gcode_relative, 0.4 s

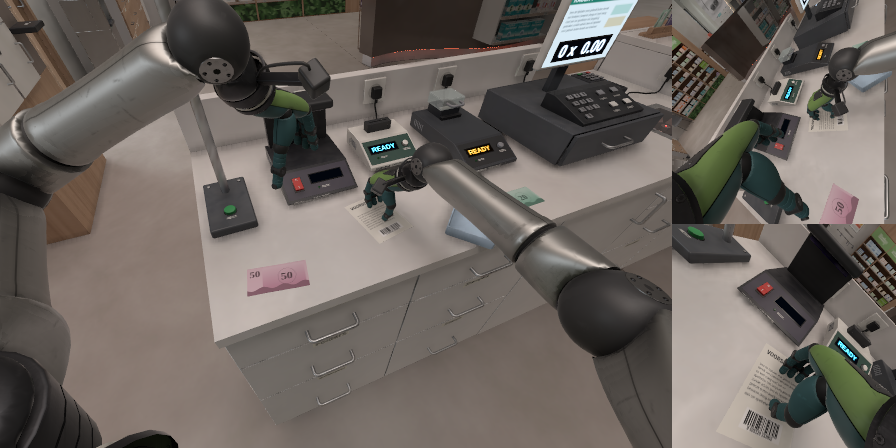R 663 162 944, 1 1 -100, 57 82 1, 42, tips 16 22 124, 21 77 126, 4 80 125, -12 78 122, -28 80 109. L 474 266 1174, 0 0 -100, -100 -3 0, 96, tips 15 12 123, 21 -106 124, 4 -106 125, -13 -107 122, -28 -104 102. Camera 123 34 1453, 63 29 -72, 41 -91 0

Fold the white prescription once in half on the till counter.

T1 G91 G1 X0.1 Y0.5 Z2.3 A0.0 B0.0 C0.0 S46.9
T1 M100 (thumb) -0.6 -8.9 1.3
T1 M100 (index) 0.0 4.2 0.0
T1 M100 (middle) 0.0 0.8 1.0
T1 M100 (ring) 0.0 3.7 0.0
T1 M100 (little) 0.0 3.5 0.0
T2 G91 G1 X0.0 Y-0.1 Z0.0
